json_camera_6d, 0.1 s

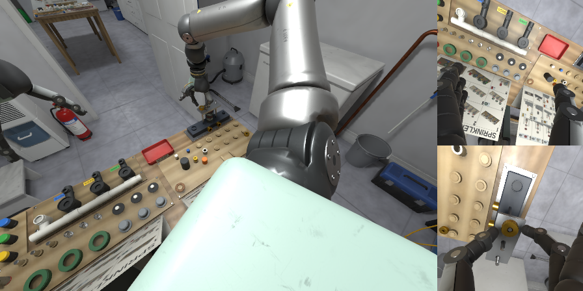R -81 -190 744, 0 62 79, -86 -40 31, 33, tips 0 -26 145, 23 102 130, 0 25 146, -23 99 132. L -387 -39 356, 0 62 79, 54 -66 52, 126, tips 0 76 145, 23 -74 147, 0 -74 147, -23 -74 147. Camera 621, 0 -62 -79
{"right": {"position": [-0.081, -0.190, 0.744], "rotation": [-0.506, 0.678, -0.534, -0.863, -0.399, 0.310], "gripper": 0.033, "thumb": [0.000, -0.026, 0.145], "index": [0.023, 0.102, 0.130], "middle": [0.000, 0.025, 0.146], "ring": [-0.023, 0.099, 0.132]}, "left": {"position": [-0.387, -0.039, 0.356], "rotation": [-0.841, -0.426, 0.335, 0.542, -0.660, 0.521], "gripper": 0.126, "thumb": [0.000, 0.076, 0.145], "index": [0.023, -0.074, 0.147], "middle": [0.000, -0.074, 0.147], "ring": [-0.023, -0.074, 0.147]}}

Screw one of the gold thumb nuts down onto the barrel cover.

{"right": {"position": [-0.081, -0.191, 0.744], "rotation": [-0.076, 0.783, -0.617, -0.997, -0.061, 0.045], "gripper": 0.033, "thumb": [0.000, -0.027, 0.145], "index": [0.023, 0.103, 0.129], "middle": [0.000, 0.024, 0.147], "ring": [-0.023, 0.103, 0.129]}, "left": {"position": [-0.387, -0.039, 0.356], "rotation": [-0.841, -0.427, 0.334, 0.542, -0.661, 0.520], "gripper": 0.126, "thumb": [0.000, 0.076, 0.145], "index": [0.023, -0.074, 0.147], "middle": [0.000, -0.074, 0.147], "ring": [-0.023, -0.074, 0.147]}}
